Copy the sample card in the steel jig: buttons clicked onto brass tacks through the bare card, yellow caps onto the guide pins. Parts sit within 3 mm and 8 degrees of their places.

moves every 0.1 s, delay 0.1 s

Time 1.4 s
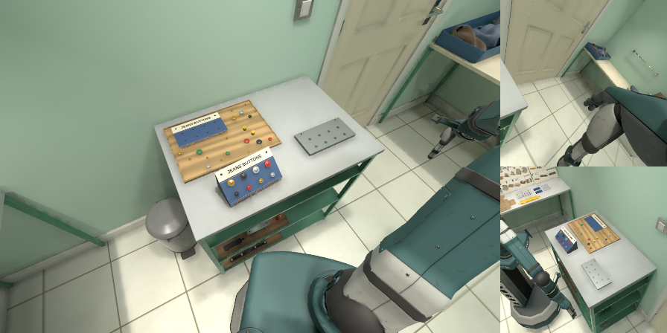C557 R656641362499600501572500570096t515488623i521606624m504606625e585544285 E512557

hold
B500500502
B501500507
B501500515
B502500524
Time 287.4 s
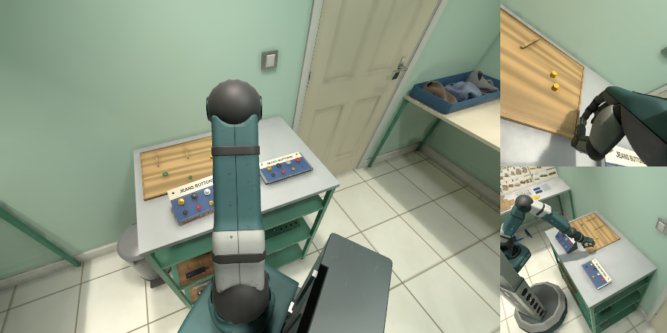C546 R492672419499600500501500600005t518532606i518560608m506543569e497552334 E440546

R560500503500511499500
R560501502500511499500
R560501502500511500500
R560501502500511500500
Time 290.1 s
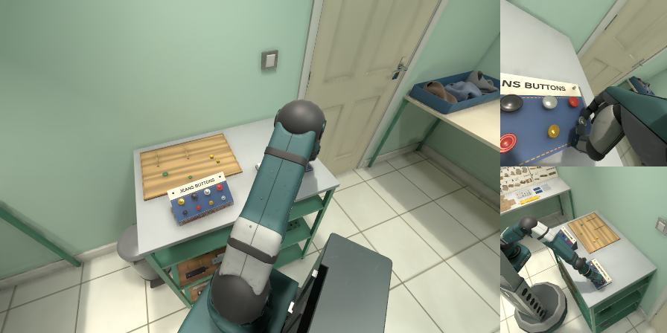C546 R562680422500600500544500590005t518532606i518560608m506543569e525564339 E440546

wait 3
R501500499
R501501499
R500502499
R500503500501500500500
hold
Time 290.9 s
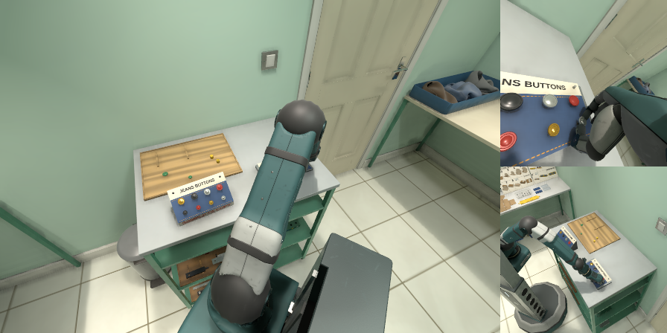C546 R562681422500600500544500590005t518532606i518560608m506543569e525565339 E440546

R500502500500500500500
hold
R500501500
hold
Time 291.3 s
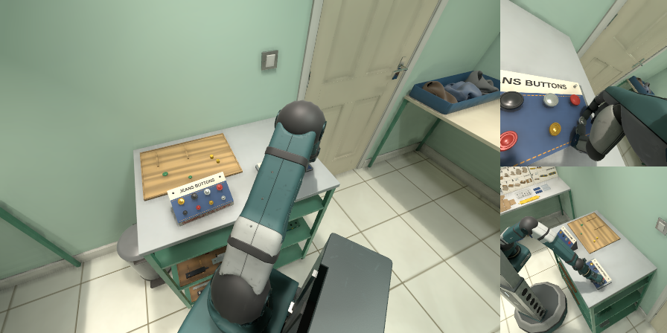C546 R562681422500600500544500590005t518532606i518560608m506543569e526565339 E440546

hold
hold
hold
R500502500i501497499
R500503500t500502499i501496499m500501498
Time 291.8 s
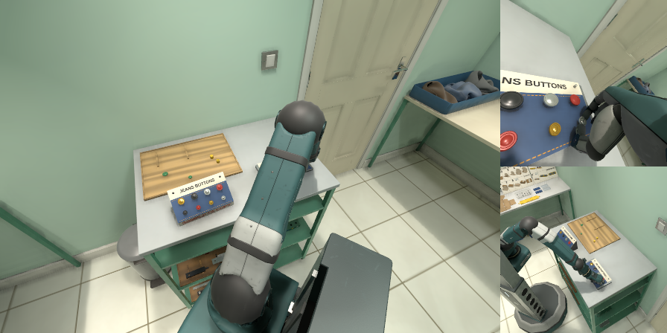C546 R562682422500600500544500590005t518532606i518560608m506543569e526565340 E440546

R500504500
R500503500m500501498
R500504500i500496498m500500498
Rt500503498m500500498
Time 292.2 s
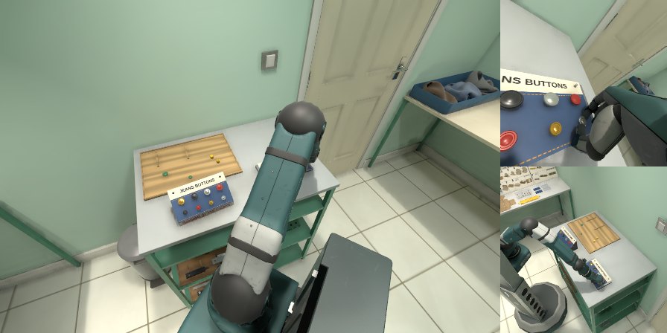C546 R562682422500600501544499590004t518532606i519559608m506544566e526566340 E440546

R500504499t500504498i501495498m500500498
Rm500501498
R500504500t500505497i501494498
hold
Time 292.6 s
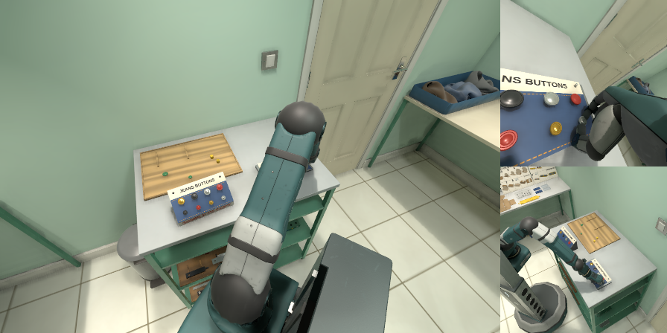C546 R562682422500600501544499590004t518533606i519559607m506545564e526566340 E440546

Rm500500499
hold
hold
hold
R500505500
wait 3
R500503499
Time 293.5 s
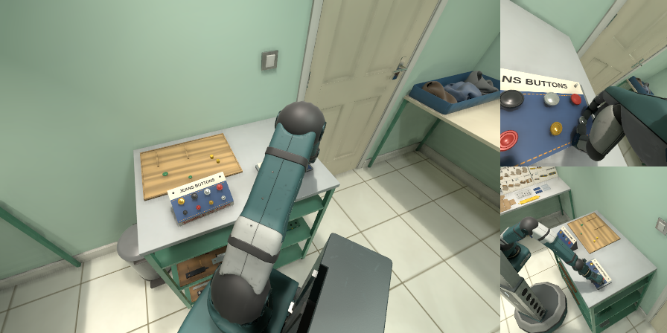C546 R562682422500600501544499590004t517533606i518559607m506545563e526566340 E440546

R500501499
R501500500
R501500500t501504498i501495498
Rt500501499i500498499
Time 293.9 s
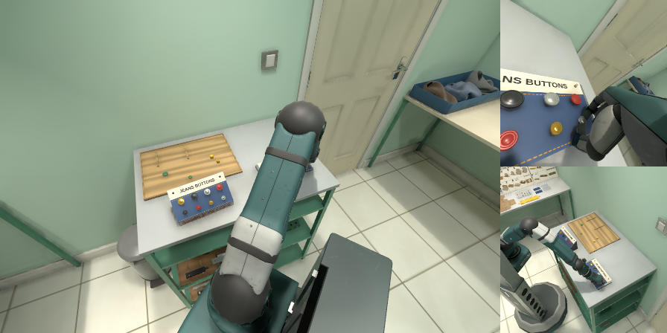C546 R562682422500600501544499590004t518533606i518559608m506545563e526565340 E440546

R500499500t500499500i500501500
Rt500496500i500503499
Rt500495500i500504499
hold
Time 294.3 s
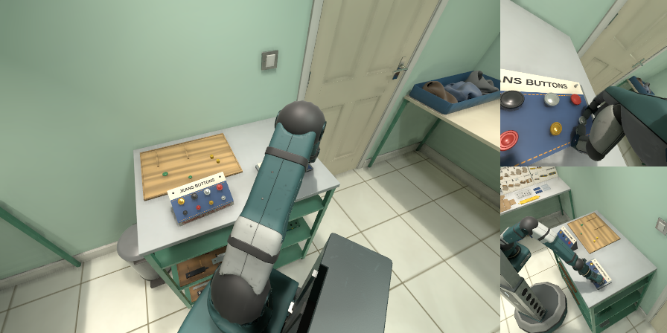C546 R562682422500600500544500590009t518530606i518562607m506545563e526565340 E440546

Rt499499500i499503500m500499502
Rm500499505
Ri500501501m500498507
Ri500501501m500499507
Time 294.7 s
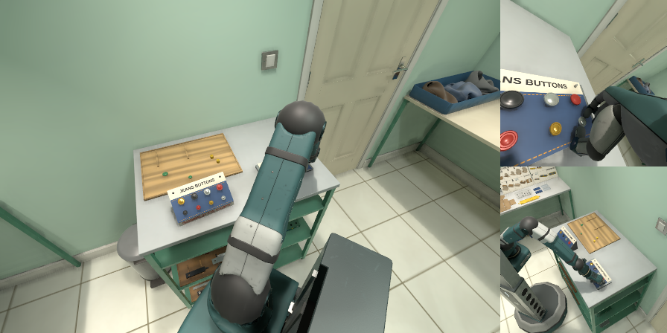C546 R562682422500600500544500590010t517529606i518565607m506544567e526565340 E440546

Rt501499501m500500506
R500497500
R500493500m500500503
R496487500
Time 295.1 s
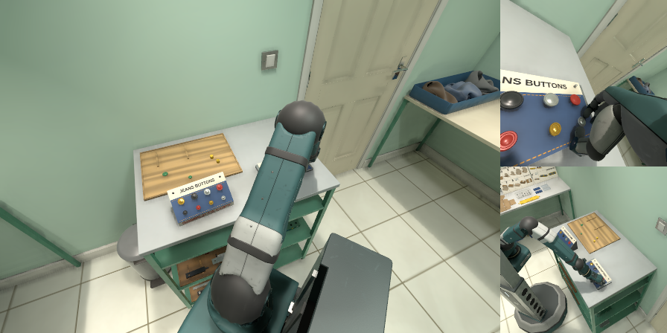C546 R562681422500600500544500590011t518528607i518566608m506543573e525564339 E440546

R491483502500498500500m500500501
R480483504500496500500
R469487506500494500500
R457492508500492500500
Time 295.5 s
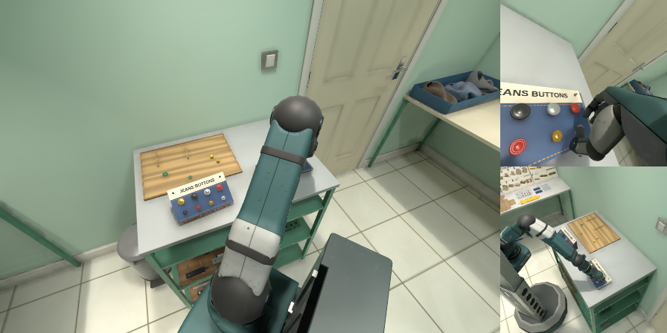C546 R555674423500600501540499592012t518528607i518566608m506543574e521560337 E440546

R450497509500491500500
R445500509500490500500
R442500510500490501500
R441500511500490501500
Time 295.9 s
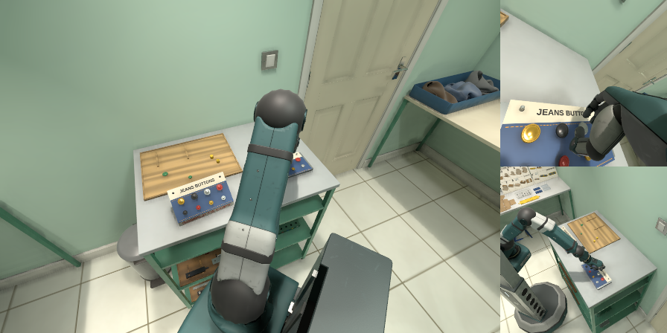C546 R534673427500600501527499596012t518528607i518566608m506543574e512558338 E440546

R441500511500489500500
R441499511500489500500
R441499510500489500500
R441499510500489500500
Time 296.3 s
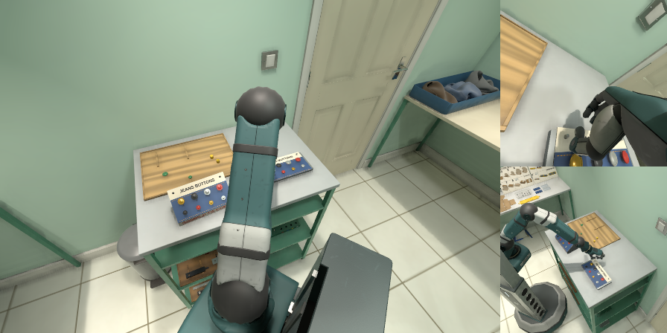C546 R510673431500600501511499599012t518528607i518566608m506543574e503558340 E440546

R441500510500490500500
R441501511500490501500
R440501511500490501500
R441500510500490500500
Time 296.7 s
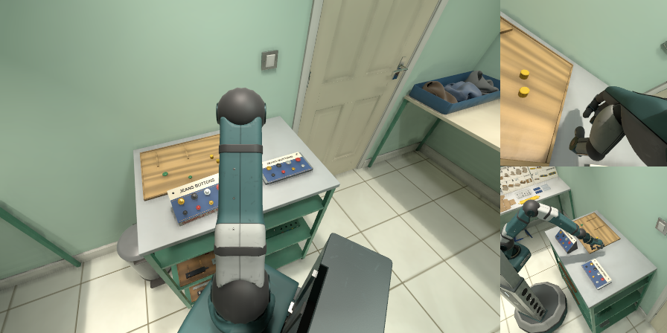C546 R487673436500600500497500600012t518528607i518566608m506543574e494560343 E440546

R443500509500490500500
R447501509500491500500
R452503508500493501500
R461507507501494501500
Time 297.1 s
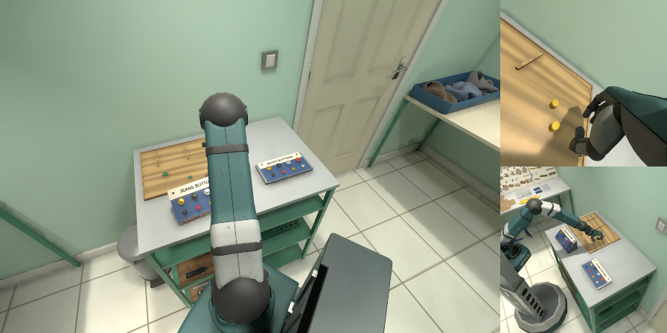C546 R466674439500600500484500599012t518528607i518566608m506543574e485564345 E440546

R471510505501495500500
R482513503
R489513501
R495508500
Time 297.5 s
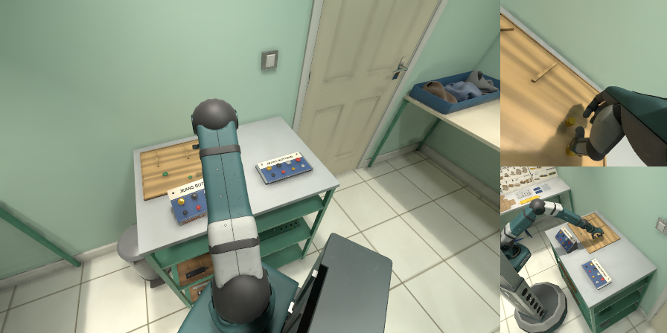C546 R457679441500600500479500598012t518528607i518566608m506543574e481569348 E440546

R498503499500500500500
hold
R500499500
hold
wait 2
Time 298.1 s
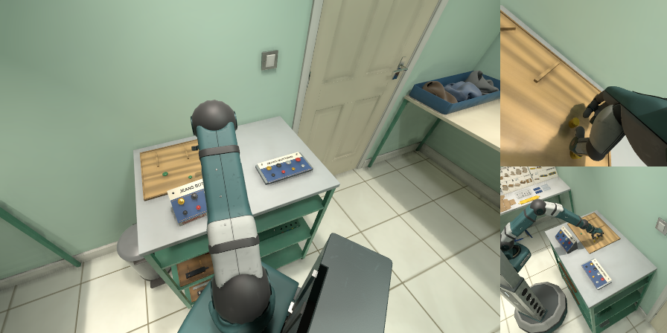C546 R457679441500600500479500598012t518528607i518566608m506543574e481569348 E440546

R497504500500499500500
R495508501
R495510501
R497508500
R499506500
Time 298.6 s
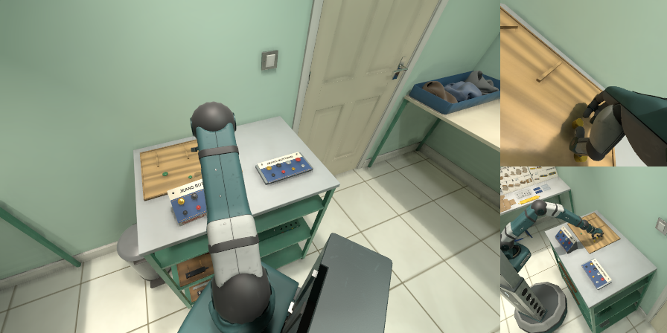C546 R455682441500600500478500598012t518528607i518566608m506543574e480572349 E440546

R500504500
hold
hold
Rt500505500i500495500
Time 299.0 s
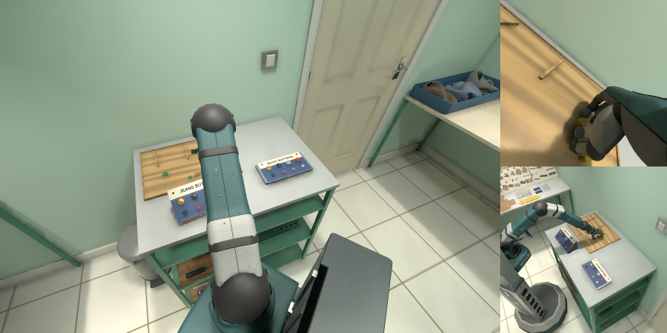C546 R455684441500600500478500598012t518528607i518566608m506543574e480572350 E440546

hold
Ri501495500
Rt500502500i501495500
Ri501495500
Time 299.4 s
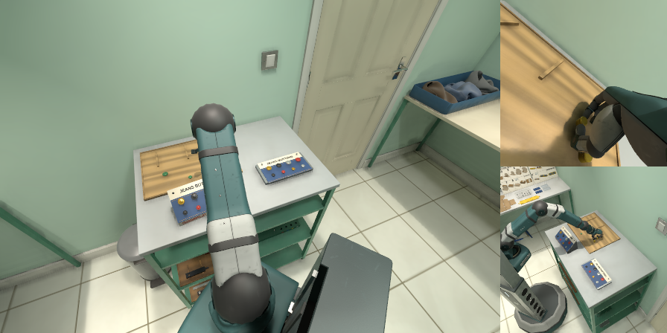C546 R455684441500600500478500598005t518532607i518561608m506543574e480572350 E440546

Rt500499499i500498499m500500499
Rt500500498i500499498m500500497
Rt500501498
Rt500504498i500497499m500500497
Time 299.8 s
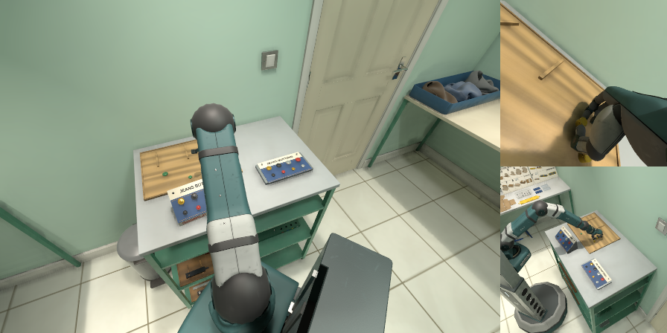C546 R455684441500600500478500598005t518531606i518559607m506543572e480572350 E440546

Rm500500497
Rm500500497
Rt501503499i501496498m500500497
R500497500i501495498m500500497
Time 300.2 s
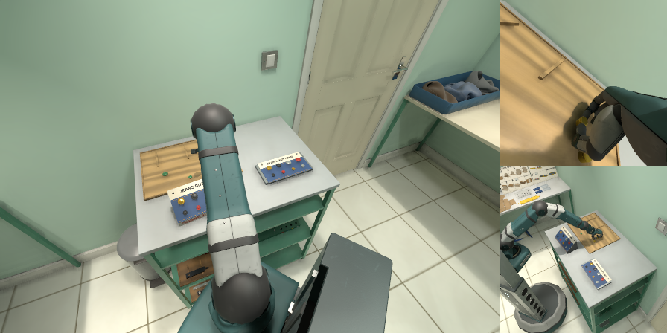C546 R455684441500600500478500598003t518533606i518559608m507543568e480572350 E440546

R500494500m500500497
R501488499t500503499m500500497
R504482498
R511477497500501500500m500501498
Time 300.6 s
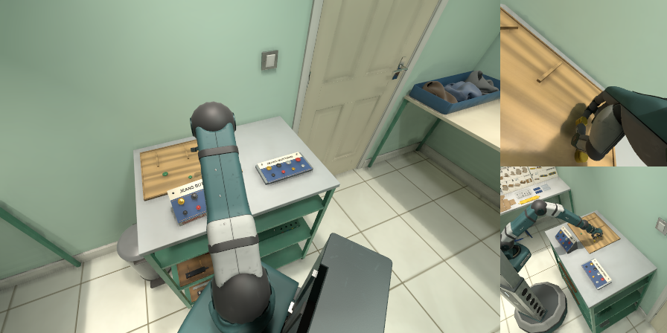C546 R456679441500600500478500598003t518533606i518559608m507543565e480569348 E440546

R519476495500503500500
R531481492500505500500
R541489489500507500500
R548495487499508500500
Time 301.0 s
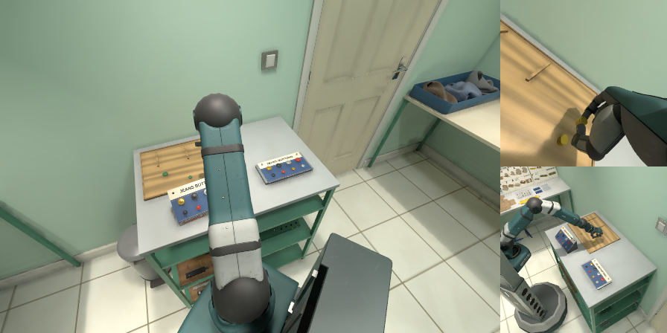C546 R467672438500600501485499599004t518533606i518559608m507544564e486562343 E440546

R552498487499509500500
R553500487500509500500
R553500487500509500500
R553500487499509499500
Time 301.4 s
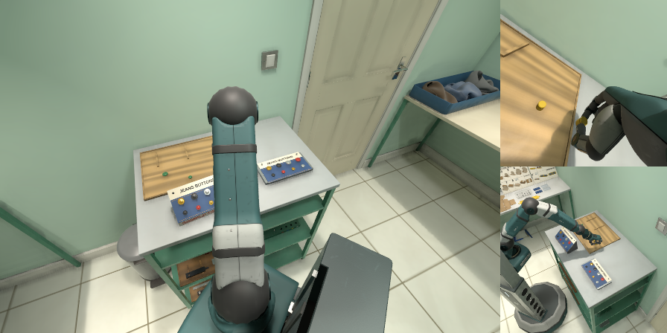C546 R488671432500600501498499600004t518533606i518559608m507544564e494557340 E440546

R552500488500509499500
R547502488500509500500
R541504489500508500500
R534505491500506500500
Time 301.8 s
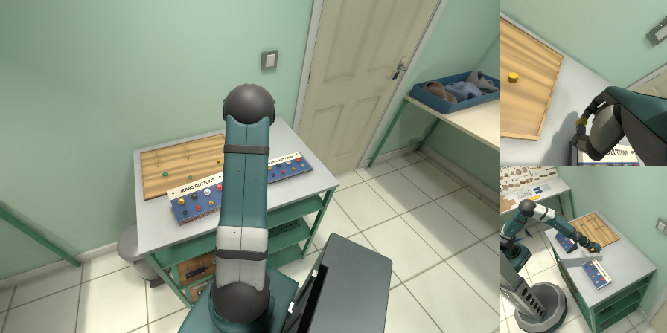C546 R507672428500600501510499599004t518533606i518559608m507544564e501556338 E440546

R527508492499505499500
R518510495
R511510498500502500500
R505507499
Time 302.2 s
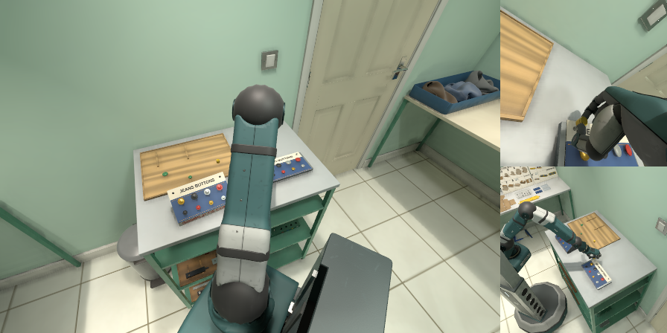C546 R514676425500600500515500599004t518533606i518559608m507544564e505557339 E440546

hold
hold
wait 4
R500502501
R501504503
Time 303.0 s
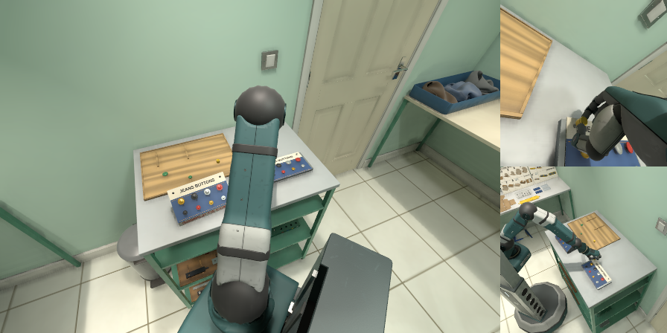C546 R515676425500600500516500599004t518533606i518559608m507544564e505557339 E440546

R501504502
R500502501
hold
Ri501494497m500501499
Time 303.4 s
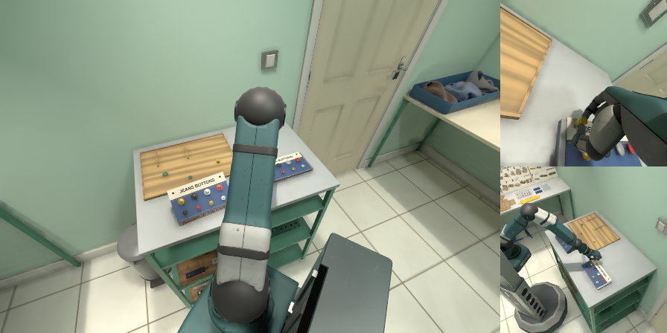C546 R515678426500600500516500599004t518533606i518559608m507545563e505558340 E440546

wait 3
R501501500
R501502500
hold
R500501500
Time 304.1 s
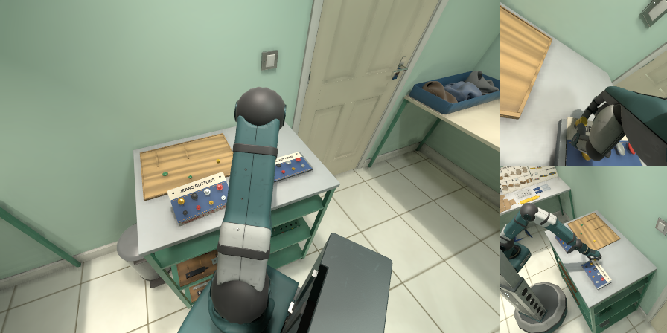C546 R515678426500600500516500599004t518533606i518559608m506545563e505559340 E440546

R500501500
R500502500
R500503500
R500504499
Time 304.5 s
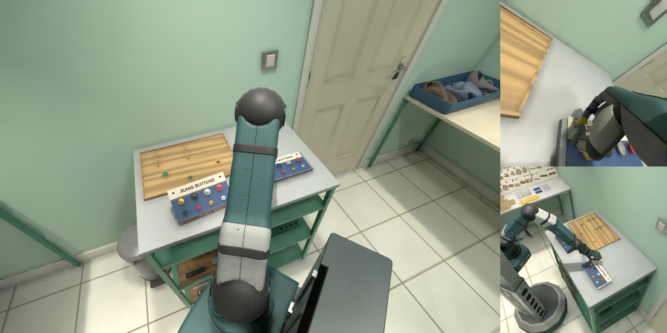C546 R515679426500600500516500599004t518533606i518559608m506545563e505559341 E440546

R500504499
R500503500
R500502500
hold
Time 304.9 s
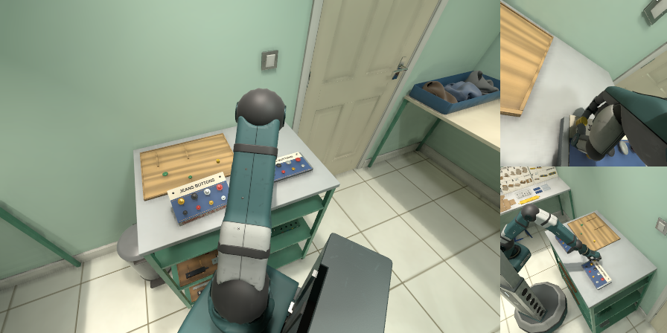C546 R515680426500600500516500599004t518533606i518559608m506545563e506560341 E440546

hold
hold
hold
Rt500506498i502492495m500499501
R500501500t501510495i503488492
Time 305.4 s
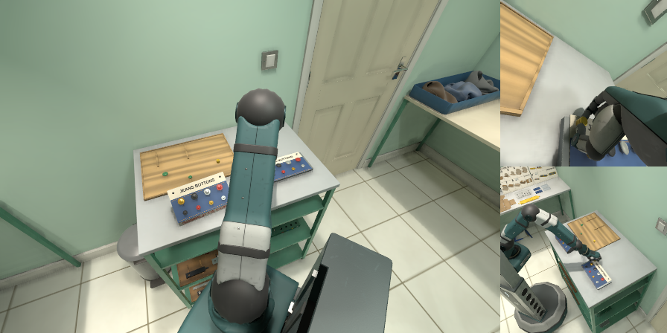C546 R515681426500600500516500599004t518533606i518559608m506545563e506560341 E440546

R500503500t501512495i503487492
R500505500t501512494i501486492
R499507500m500501499
R499509500
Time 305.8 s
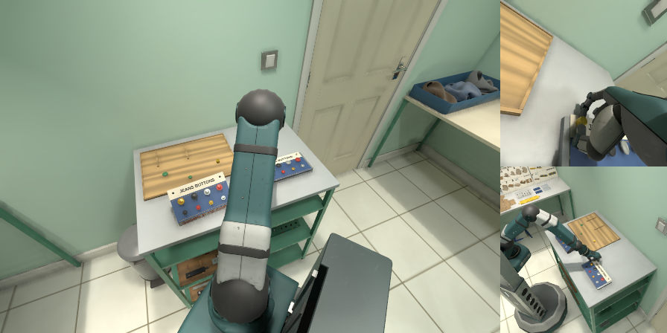C546 R515681426500600501516499599003t517533606i521558607m507545564e506560342 E440546

R500509500t502512495
R501510500
hold
Rt502513493i502487494
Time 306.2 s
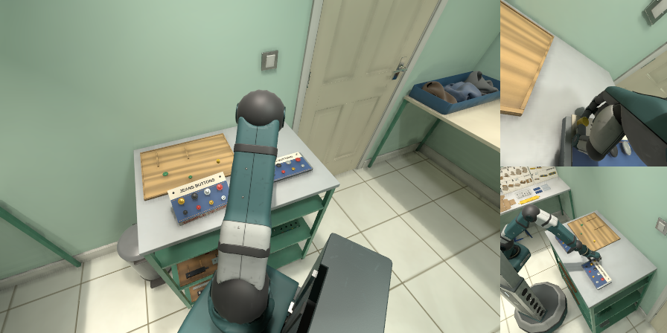C546 R515682427500600501516499599004t517533606i519558607m506545563e506561343 E440546

hold
hold
hold
R500506500
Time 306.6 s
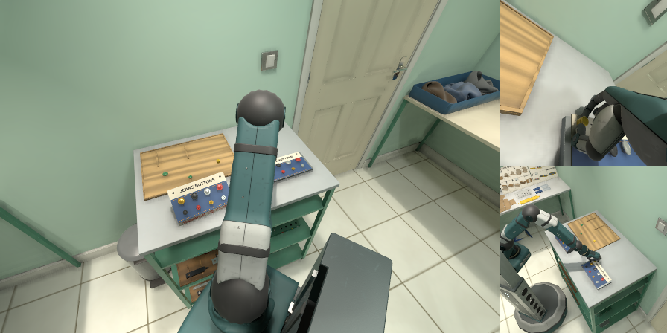C546 R515682427500600501516499599004t518533606i520558607m506545563e506561343 E440546

R500502500
R500501500
R500499500t500510495i500490495
Rt500504498i500497498
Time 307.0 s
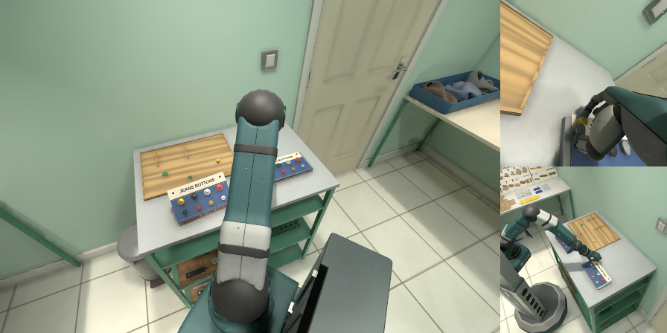C546 R515681426500600501516499599004t518533607i520558608m506545563e506560342 E440546

Rt500499500i500501500
Rt500496499i501503499
Rt500494501i500504499
hold
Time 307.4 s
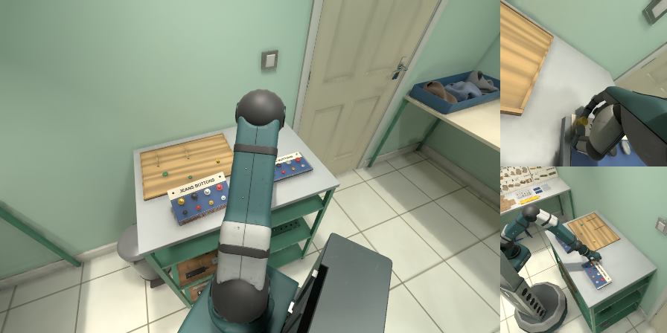C546 R515681426500600500516500599009t518529606i520561607m506545563e506560342 E440546

Rt500499500i500504500m500500501
Ri499503500m500499505
Rm500498507
Ri498501501m500498508
